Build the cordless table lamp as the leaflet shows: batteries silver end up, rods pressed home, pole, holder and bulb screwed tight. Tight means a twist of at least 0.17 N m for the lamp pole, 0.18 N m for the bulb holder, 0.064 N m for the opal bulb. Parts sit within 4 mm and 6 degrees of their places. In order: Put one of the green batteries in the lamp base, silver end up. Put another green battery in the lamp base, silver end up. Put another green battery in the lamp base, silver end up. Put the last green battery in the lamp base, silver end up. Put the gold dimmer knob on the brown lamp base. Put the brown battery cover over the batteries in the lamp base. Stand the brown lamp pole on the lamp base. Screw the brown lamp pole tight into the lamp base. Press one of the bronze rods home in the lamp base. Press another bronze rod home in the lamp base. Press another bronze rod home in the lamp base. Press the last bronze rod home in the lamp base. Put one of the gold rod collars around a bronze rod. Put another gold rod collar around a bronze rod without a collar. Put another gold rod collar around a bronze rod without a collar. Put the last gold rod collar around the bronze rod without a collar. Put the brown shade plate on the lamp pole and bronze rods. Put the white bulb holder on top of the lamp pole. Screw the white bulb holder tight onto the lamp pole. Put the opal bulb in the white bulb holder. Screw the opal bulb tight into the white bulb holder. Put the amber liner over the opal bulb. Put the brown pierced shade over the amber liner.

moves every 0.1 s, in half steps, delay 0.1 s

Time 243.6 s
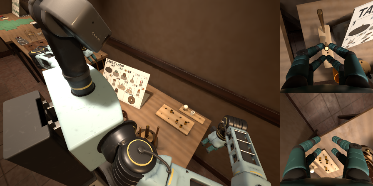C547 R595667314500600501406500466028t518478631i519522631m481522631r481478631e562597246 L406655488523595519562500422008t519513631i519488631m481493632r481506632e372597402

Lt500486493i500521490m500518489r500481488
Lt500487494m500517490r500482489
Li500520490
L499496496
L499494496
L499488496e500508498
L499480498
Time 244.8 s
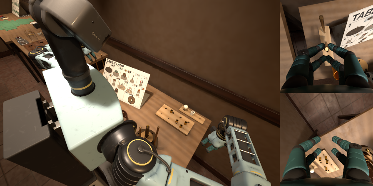C547 R595667315500600500406500466028t518478631i519522631m481522631r481478631e562597246 L405646488523595519562501422004t519510630i519490631m481494630r481505630e371596402

L503388495e507490514
L508380492500498500500
L516376486500496500500
L527382476500492500500
L539392462500490500500e508486517
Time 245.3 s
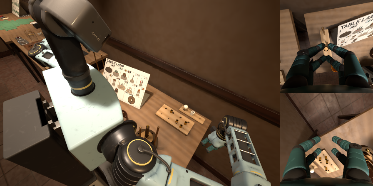C547 R595667315500600500406500466028t518478631i519522631m481522631r481478631e562597246 L407622487523595520563501422004t519510630i519490631m481494630r481505630e372593405

L550410449498486500500e506496510
L566428434498482500500
L580448423500478500500e494488492
L590466414500476500500e492486490
L599480406498474500500e497490497
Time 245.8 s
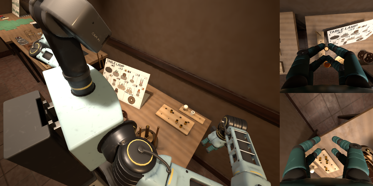C547 R595667315500600500406500466028t518478631i519522631m481522631r481478631e562597246 L419606475520595523572502431004t519510630i519490631m481494630r481505630e372591404

L606488401499472498500e506494510
L610494400499472498500e515490522
L610498400499472498500t500488495i500521489e524486535
L606500399499472498500e534484546
L601500398499472498500
